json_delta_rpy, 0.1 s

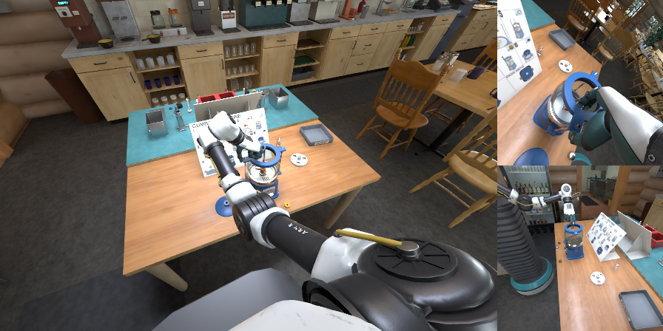R 564 -265 271, 0 7 -100, -5 -100 -7, 44, tips 15 18 124, 23 77 125, 6 77 124, -9 40 62, -21 39 56. Base. Head -25 48. Camera 64 -35 839, 61 -28 -74, -42 -91 0

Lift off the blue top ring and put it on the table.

{"arm": {"position": {"x": 0.5, "y": 0.3, "z": 3.7}, "rotation": {"roll": 0.1, "pitch": 0.1, "yaw": -0.4}, "grip": 0.30, "ring": {"ring_x": 0.0, "ring_y": 0.1, "ring_z": -1.7}, "little": {"little_x": -0.5, "little_y": -0.1, "little_z": -1.4}}}
